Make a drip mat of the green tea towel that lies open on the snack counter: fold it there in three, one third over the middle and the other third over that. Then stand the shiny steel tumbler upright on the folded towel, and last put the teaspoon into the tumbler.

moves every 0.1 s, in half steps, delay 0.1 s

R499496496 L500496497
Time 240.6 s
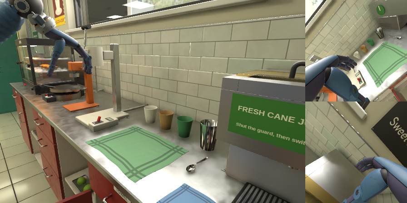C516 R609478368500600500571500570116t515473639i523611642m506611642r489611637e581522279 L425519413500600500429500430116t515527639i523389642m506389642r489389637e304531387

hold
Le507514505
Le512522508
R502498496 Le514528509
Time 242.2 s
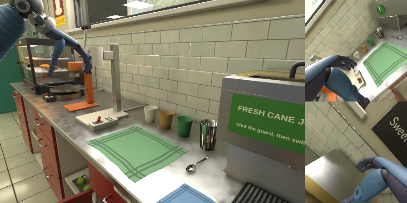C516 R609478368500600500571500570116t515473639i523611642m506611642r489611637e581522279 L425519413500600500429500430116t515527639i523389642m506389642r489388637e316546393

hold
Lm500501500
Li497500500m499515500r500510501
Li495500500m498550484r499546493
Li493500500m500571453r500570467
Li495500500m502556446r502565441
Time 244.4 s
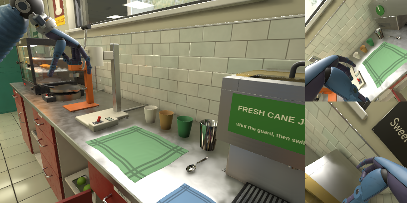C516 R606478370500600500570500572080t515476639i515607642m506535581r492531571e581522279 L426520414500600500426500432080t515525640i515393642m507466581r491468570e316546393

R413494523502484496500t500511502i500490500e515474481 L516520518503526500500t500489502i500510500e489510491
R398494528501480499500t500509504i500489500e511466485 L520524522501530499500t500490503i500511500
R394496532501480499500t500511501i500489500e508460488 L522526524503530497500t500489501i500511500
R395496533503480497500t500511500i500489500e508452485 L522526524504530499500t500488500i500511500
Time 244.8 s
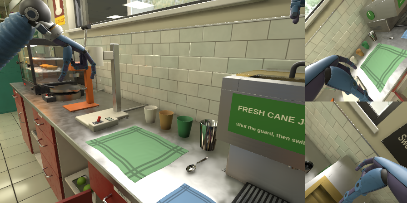C516 R586477376504600500560497580059t515490644i515593642m506535581r492531571e584515274 L430525419501600502414502449060t515511644i515407642m507466581r491468570e316550392

R394496532503480497500t500511499i500490500e505446487 L523528522504530499500t500489499i500511500
R392494531501480499500t500506499i500490500e499436490 L522524521504530499500i500511500
R394496529501480499500i500489500e490446504 L522526521503530500500i500511500
R394494529503480497500t500505498i500495500e482458516 L520526522503530500500i500505500
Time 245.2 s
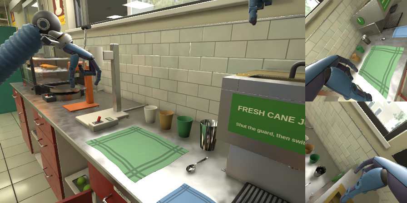C516 R563478384507600501548495588044t515499643i515580642m506535581r492531571e584503272 L435532424502600504405503469045t515504645i515421642m507466581r491468570e319554393

R394496532504480499500t500505500i500495500e479448516 L520528522501530499500t500495498i499505500
R392496531503480500500t500505501i500497500e480426505 L520522522503530497500t500495500
R395502528501482499500t500505501e475436512 L520526519504530499500t500493501i500503500
R397506521503484497500t499505501e469470531 L522522515504530499500
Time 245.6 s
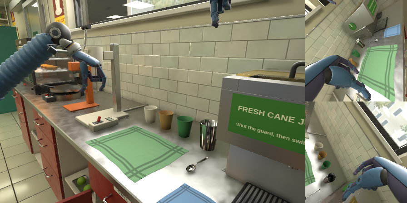C516 R541478392509600503535494594036t516504643i515575642m506535580r492531571e580490273 L439539431503600505400504491037t515497643i515426642m506465581r491468570e323559394

R398522525503482497500e464502549 L525524518504530499500t499495501
R402536532501482499500i500496499m500499499r500501499 L523530525503530500500t499500500i500501500
R403540537501480499500t500500499i500499500m500499500r499500500 L521528529503530500500t499497500i500504499m500501498r500500498
R411542530502476496500t500499500 L521528526504530499500t499500500i499500500m500501500r501500500
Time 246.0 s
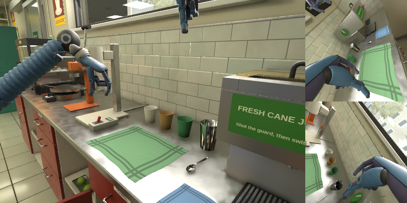C516 R520485399510599506522492597032t515507644i515572642m506535580r492532570e573491283 L444545435505600507401504514034t515495644i515427642m506465580r491468570e330563396

R426542519503468494500t500504501i500498500m500499498r500500499 L520526522504530499500i500499500
R436540513505464493500t500503500i500501500m500499500r501500500 L520522519503530500500t500496501i500502500m500501499r500500499
R443544512503462494500t499502500 L523522519503530500500t500499500i501499500m500501500r500500501
R444550513502462493500r500500501e486536523 L523524522504530499500t500501499i500499500
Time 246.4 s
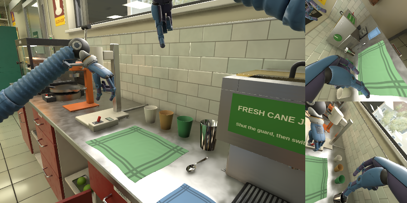C516 R505495404514599510496490599031t516508644i515573642m506535580r492531570e570499288 L449551441507599507407504536031t515493644i515429642m506465580r491468569e338567399

R443556514502462493500t499501500 L522528524504530499500t499497500i500502500m500501498r500500499
R440560514503462494500 L519526524503530500500m500500496r500500496
R437570517503462494500 L520526522503530500500
R435576518502464493500 L522526524503530500500t500499500i500497500m500501502r500501502
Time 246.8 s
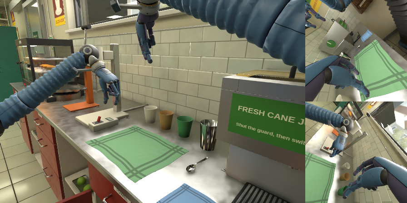C516 R493509408515598516468490594032t515508644i515574642m506535580r491531571e568508293 L453558447509599508417503556029t515491644i515430642m506465578r491468567e346570401

R434576517502464493500 L522526524504530499500m500500502e539502513
R433576515505462493500 L522524521504530499500m500500502r500500503e528486515
R431576517505462493500 L522524521503530500500m500501502e522476518
R434576517502462493500e472528526 L520524522503530500500e523472519
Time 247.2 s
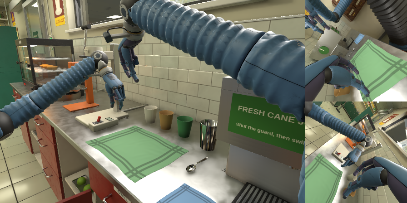C516 R478526413516596522443491582032t515508644i515574642m506535580r491531571e563519298 L458564452511599507432502573031t516492644i515427642m506465579r492469570e353567405

R433576518502462493500e476484519 L520524522504530499500e526476517
R435576518503462494500e479456516 L520524522504530499500e529476517
R434576517503464494500e472448520 L522524524504530499500e532476517
R437578517502464493500e462452527 L522526524504530499500e536476519
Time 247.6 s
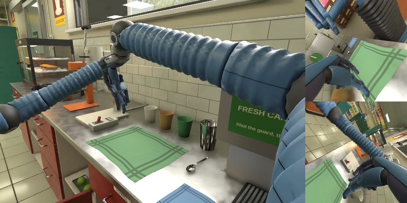C516 R464544418515595527423494563032t515508644i515574642m506535580r491531571e559512301 L463571458513599507450501587031t516492644i515427642m506465580r492469570e358561408

R435574518502462493500e453480535 L522524524503530500500e537474517
R437576520503462494500e449528542 L520526522503530500500e540476517
R435578518503462494500 L520526522504530499500e542478516
R435576518502462493500 L522524524504530499500e542478513
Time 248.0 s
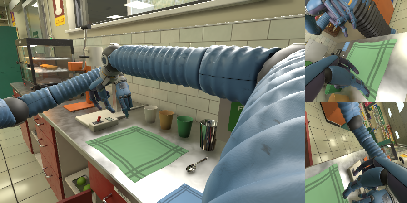C516 R450561423511594532408498539032t515508644i515574642m506535580r491531571e549513308 L467577464515599505471499596031t516492644i515427642m506465580r492469570e365556412

R435574518502464493500 L522522524504530499500e546474515
R434576517503464492500 L522524521504530499500e552478515
R434576517505462493500 L520524522503530500500e552476512
R441568516503466494500 L519522521503528500500e550478511
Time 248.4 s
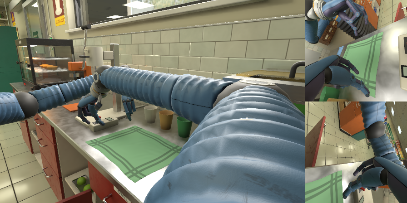C516 R436578427507593536401503512032t515508644i515574642m506535580r491531571e536527316 L472583469517598503493498600031t516492644i515427642m506465580r492469570e374550415

R454554512502474496500 L516516515504522502500e542482508
R471532507502482496500 L510508508503514500500e529490506
R487510501 L504500502503506500500
hold
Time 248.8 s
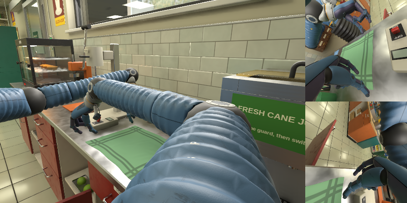C516 R429587430504593538400505498032t515508644i515574642m506535580r491531571e528534319 L474587472517598503505496600031t516492644i515427642m506465580r492469570e379547416

R499494496 L502494496
hold
hold
hold
R500494494 L499494496
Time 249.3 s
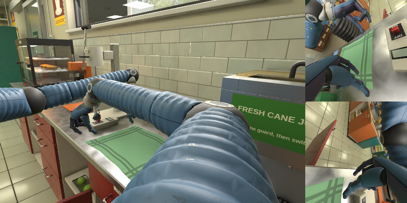C516 R429586430505593538400505499032t515508644i515574642m506535580r491531571e528534319 L474587472517598503505496600031t516492644i515427642m506465580r492469570e379547416

L499492496
hold
hold
hold
R501506499 L503508497
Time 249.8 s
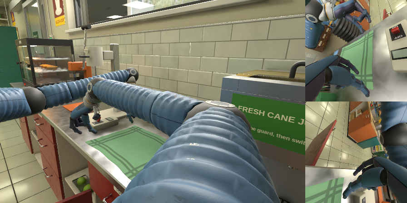C516 R429586430505593538400505499032t515508644i515574642m506535580r491531571e529533319 L474586472517598503505496600031t516492644i515427642m506465580r492469570e379547416

R501520499 L504520499e508496500
R504530499 L504530502e508494500
R506532500 L503530503e510500499
R503528500 L501528499
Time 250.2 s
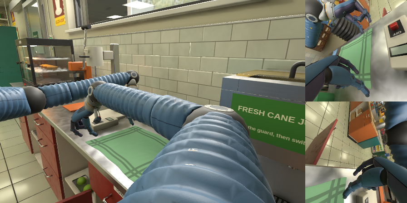C516 R429591430504593538400505499032t515508644i515574642m506535580r491531571e528537319 L475591473517598503504496600031t516492644i515427642m506465580r492469570e379546416

R501522499 L500520497
R500514497 L500512497
R500508497 L500508497
R500502497
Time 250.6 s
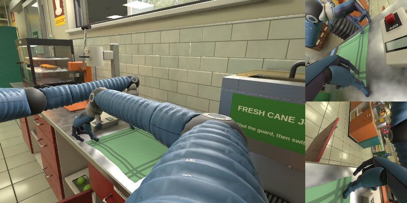C516 R429596430504593538400505499032t515508644i515573642m506535580r491531571e528540319 L475596473517598503505496600031t516492644i515427642m506465580r492469570e380548416

Li500499501
Ri500501501
hold
R500502497i500502501
R501504499 L500506497i500498502
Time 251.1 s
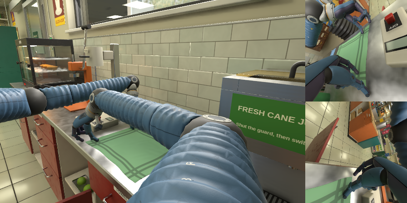C516 R429596430504593538400505499031t515508644i515572642m506535580r491531571e528540319 L475596473517598503505496600031t516492644i515427641m506465580r492469570e380548416

R501506499 L500508497
hold
R501506499i501503501 Li500497502
Li500496502
Ri501504502
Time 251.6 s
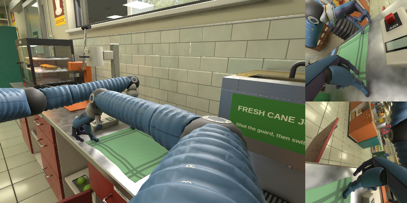C516 R429596430503592538400504499031t515508644i515572641m506535580r491531571e527541319 L475596473517598502505497600030t516492644i515428642m506465580r492469570e380548416

Ri501501501 Lt499498500i500500501
R504504499t499505500i500496501 L502506496t499495500i500505500
R507502499t499509501i500493501 L502504493t499491500i500509500
R509502498t499512501i500489501 L500502492t499489500i500511500
R510502499t499512500i501488500 L500502492t499488500i501511500
R511502498t499511500i501487500 L499502493t499488500i501510501
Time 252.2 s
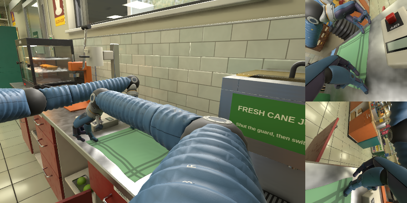C516 R430596430503592538400504498021t515515645i514567643m506535580r491531571e528541318 L475596472517598502505497600017t516482644i514435642m506465580r492469570e379548415

Rt499511500i501493500 L500502492t500486500i502513496m501501499r500500499
R509502498t499505500i500494500 L500502492t500471498i503526489m501500496r500500496
R510504499t499504500 L499502493t502458493i505535481
R511504498t499504500 L499500490t501463493i503525487m500500496r500500496
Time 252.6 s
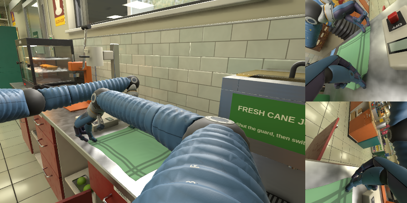C516 R431596430504592538400505498009t516523645i514559643m506535579r491531571e529541318 L475597471517598503505496600000t516469645i516452638m506465579r492468568e378549415

R510502496 L501500489t501470495i503520491m500500496r500499496
R511502498t499500500 L501500489t501476497i502515494
R511504498t500513499i503484494m501499499r500500498 L499498490t500483498i501511496m500500496r500499497
R510504499t501528497i505472487m501500496r500500496 L499498490t500488499i500508498r500499497
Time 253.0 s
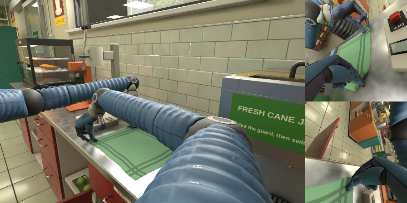C516 R433596430504592538400505498007t516524645i514558643m506535579r491531571e530541318 L475597469517598504505496600000t516468644i516451639m506464577r492468563e377549415

R509502498t502537495i505468483 Lt500492499i500505499r500499497
Rt501528496i499483491m500500496r500500496 L499498493t500495500i500503500m501500496r500499497
Rt501516498i494494498m500500496r500501496 Lt500496500i500502500r499499498
R501500499t504510499i498495499 Lt500497500i500501501r500499500
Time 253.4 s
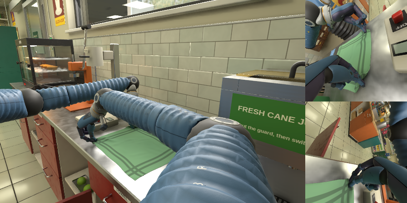C516 R434597430505593538400505499000t512535644i519543638m505537577r492532566e530541317 L475597468517598504505496600000t516468644i516451640m506463576r491466560e376549415

Rt504506500i499496500m501500496r500501497 Lt499498500i500500501r500500502
Rt503505500i499497500r500501497 Lm500501497r500501504
Rt503503500i499498500r500501497 Lm500502498r500502504
Rt503506500i500497499r500502498 Lt499495499i500502499m500502499r500501504
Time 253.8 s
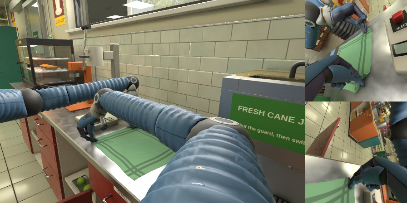C516 R434597430504592538400505499000t513533644i516545640m506537577r491533561e530541317 L475596468517598503505496600000t516469644i516451641m506463576r491467562e376549415

R503500497t503519498i502486493m501500496r500501500 L499498496t500483498i501512494
R506500497t504534494i505474485 L499498493t501468495i503524487m501501497r500499499
R506500497t504541491i506470481r499500499 L499498493t503458491i506532481m501500496r500499497
R506500497t504541491i506469481r499501498 L499498493t503458491
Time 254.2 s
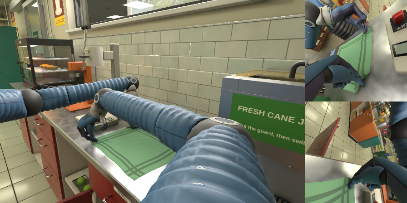C516 R435597431505592538400505499000t514534644i515544640m506537577r491534561e531541317 L475597468517598503505496600000t516467644i516452641m506464576r491467564e376549415

Ri507469480 L499498493m500500496r500499497
Rt505540490m501500496 Lr500499497
Ri506468479r500501499 Lr500499497
Lr500499497
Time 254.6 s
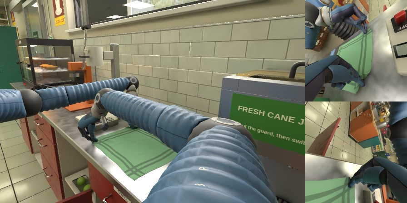C516 R435597430504593538400505499000t513536644i515545641m506537576r490535559e531541317 L475597467517598504505496600000t515467644i515452641m506464575r491465560e375549415

Rt505540490i507467479 Li506532481
hold
Rm501500496
Rt505541490 Lm501500496
hold
R503498497500502500500 L499496496500496500500
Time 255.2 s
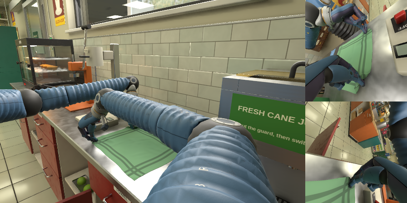C516 R435597430504593538400505499000t513536643i516545641m506538576r490536558e531541317 L475597467517598503505496600000t516467644i515452641m506464575r491465557e375549415

R504488499499516501500 L499486493500484500500
R506476500497530503500e500470506 L499474490499470501500
R507464499497538503500t505538492i506469481e504454504 L501464486499462501500t503459490
R510458493498540504500t505539491i507468480e508450503 L504458483499462501500t502466493i504526485r500499500
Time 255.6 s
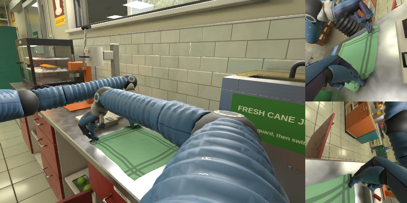C516 R436593431510593534402504517000t513536643i516545641m506538576r490536558e533534317 L475593466515599506486496599000t516467644i516452641m506464575r491465557e371549414

R515456487498538504500t505541490i507466478e513466496 L510456478499462501500t502467494i504526486e477488499
R519458482498536504500e513498494 L517458474499464501500t501475496i503520490r500499499
R513470488499522501500e503510497 L511470482499476499500t500480497i502517492m500500496
R505490493499508501500e493512504 L505490490499492499500t500481498i502516493
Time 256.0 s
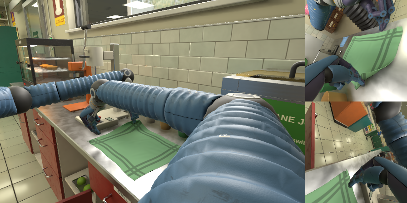C516 R440586428515594530408502540000t513536644i516545641m506538576r490536558e537529315 L477585462513599509463497593000t516467644i516451641m506463575r491463557e365546414

R500498497500502500500t505540490i507467478e488512505 L499498499t500481498i502515493
Rt504532493i506473484r500501497e490508504 Lm500500496r500500501
R500494497t503523496i504480489m500500497
Rt503513498i503488494r500501497
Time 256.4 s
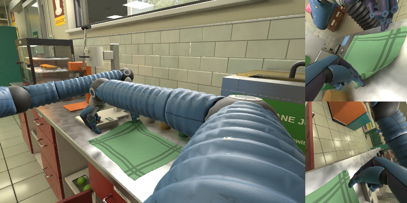C516 R440586429516594530409502541000t514535643i515545641m506538576r490537556e537530315 L477586462513599508462497593000t515467644i515451641m506463573r491463557e365546414

Rt502504499i502496499r500501497
Rt501500499i501500500m500500498r500500501 L502494496r500501500
R502494496t500499499m500501498r500499504 L502494493
Rm500500499r500498506
